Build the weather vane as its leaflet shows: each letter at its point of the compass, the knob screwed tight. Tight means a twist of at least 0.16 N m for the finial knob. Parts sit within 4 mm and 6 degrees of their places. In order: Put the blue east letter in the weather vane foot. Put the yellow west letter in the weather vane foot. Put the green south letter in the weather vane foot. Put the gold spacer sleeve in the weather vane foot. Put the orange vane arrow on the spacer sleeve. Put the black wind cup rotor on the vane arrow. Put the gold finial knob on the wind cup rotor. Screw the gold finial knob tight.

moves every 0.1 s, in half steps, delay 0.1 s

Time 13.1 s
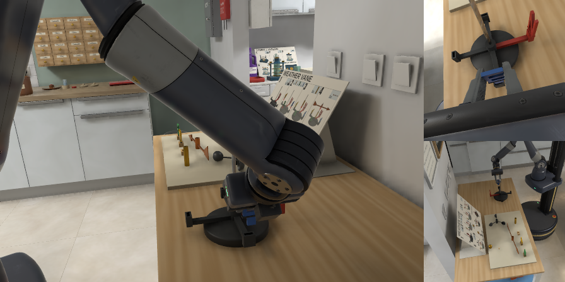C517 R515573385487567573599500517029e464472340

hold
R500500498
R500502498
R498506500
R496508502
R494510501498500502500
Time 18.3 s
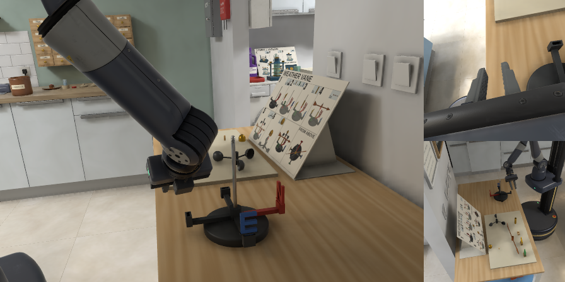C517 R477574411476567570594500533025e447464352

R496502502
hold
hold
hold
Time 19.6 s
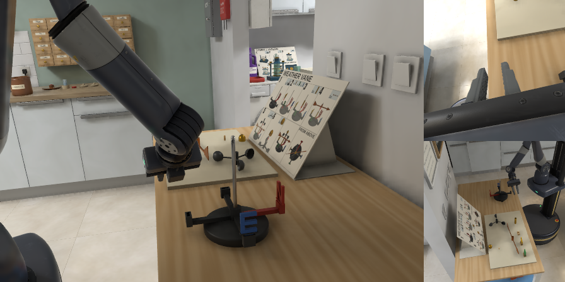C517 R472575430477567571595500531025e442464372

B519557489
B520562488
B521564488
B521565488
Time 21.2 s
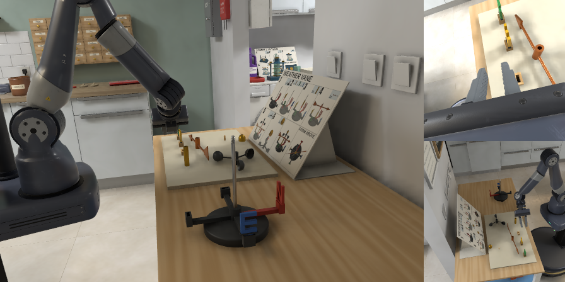C517 R463575524486567573598500518025e426464470

B505517497
B503508498
hold
hold
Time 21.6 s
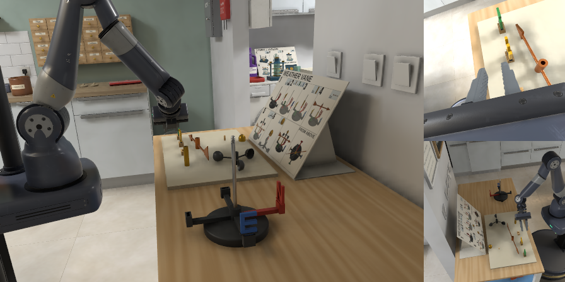C517 R463575531487567573598500517025e425464477

hold
hold
R512504509
R525510521
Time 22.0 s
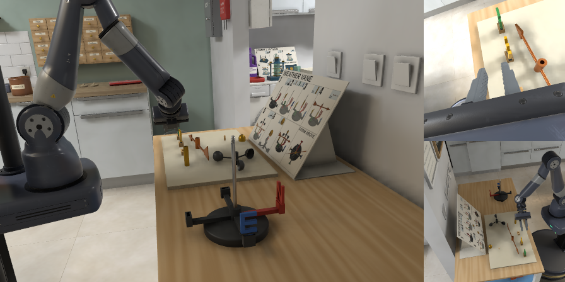C517 R463575531487567573598500517025e425464477

R529512527
R527512527
R521508519
R513504511
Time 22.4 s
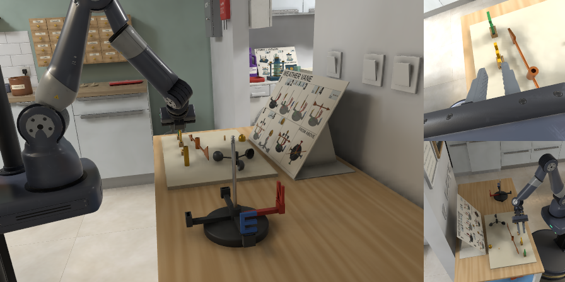C517 R469577536487567573598500517025e431467480

R506502504
hold
hold
hold
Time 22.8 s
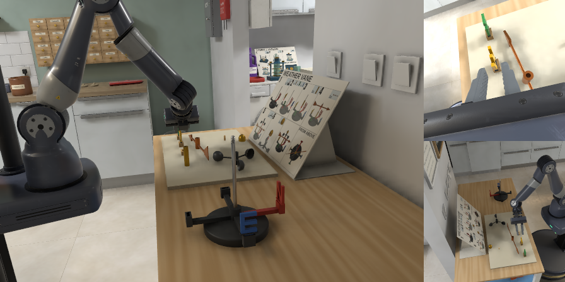C517 R471578538487567573598500517025e433469481

R493506520
R488514541
R488530543
R492542536
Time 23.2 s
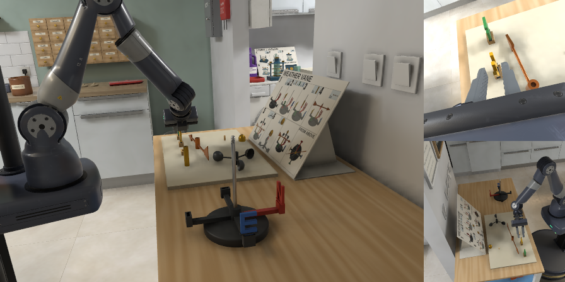C517 R469581543487567573598500517025e433469484

R495536526
R497524516
R498510506
hold
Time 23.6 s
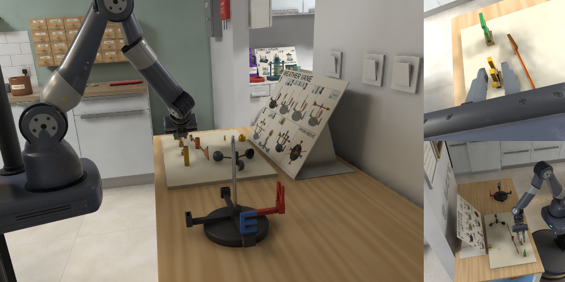C517 R468588548487567573598500517025e438474489

hold
R498498498500500500474
hold
hold
hold
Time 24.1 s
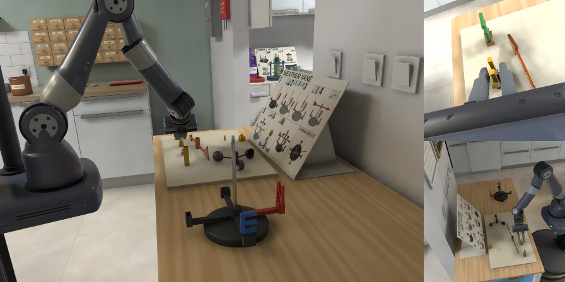C517 R468588549487567573598500517015e438474490

hold
hold
hold
hold
R500474498
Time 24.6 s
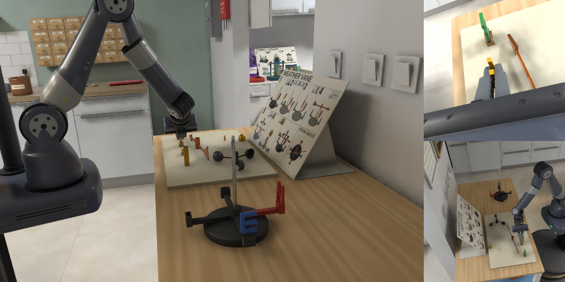C517 R468588549487567573598500517006e438474490

R502446494500502500500
R509426472500510500500
R517424443502522500500
R528438415502534500500
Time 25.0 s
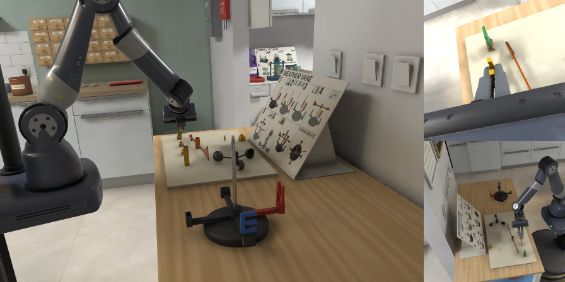C517 R470576544492567574599500512006e431468485

R537456394500542500500
R543472386500544500500
R543478384500546500500
R544484380500548502500
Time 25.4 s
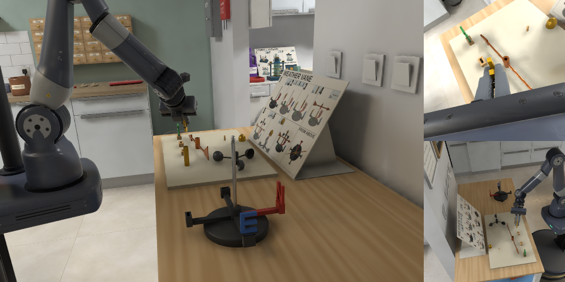C517 R478567522515566573598500481006e419461473

R544490378498548500500
R542494378498548500500
R542494376500548500500
R542496374500548500500
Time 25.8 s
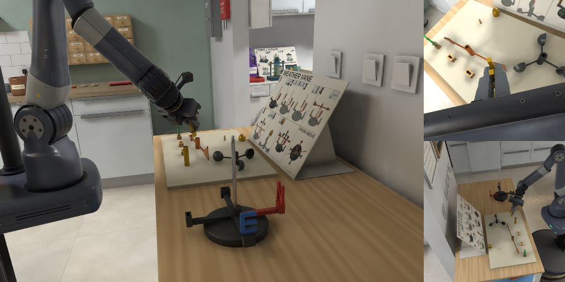C517 R487564495539567563585500447006e412459466

R542498376500548500500
R542500376498548500500
R542504374498548500500
R540510376500548500500
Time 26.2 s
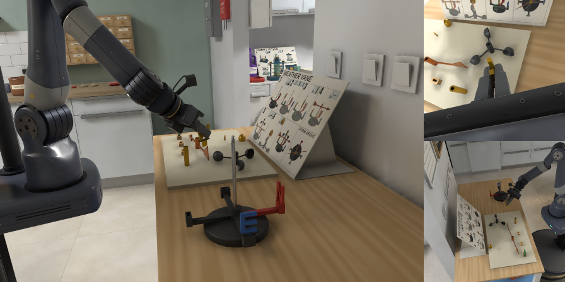C517 R496564469559567546561500421006e411459460

R540518374500550500500
R536522378498548500500
R533524386498542500500
R526532415500532500500
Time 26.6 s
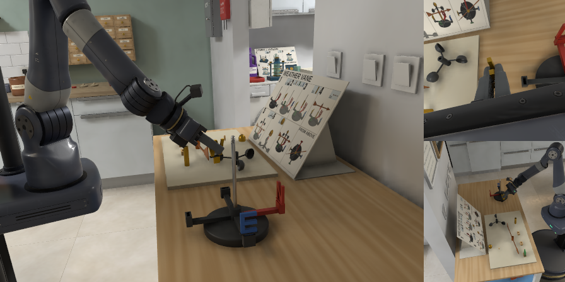C517 R504568442571567523530500405006e416461454

R517538445500522500500
R509534472498512500500
R504522490
R500510500
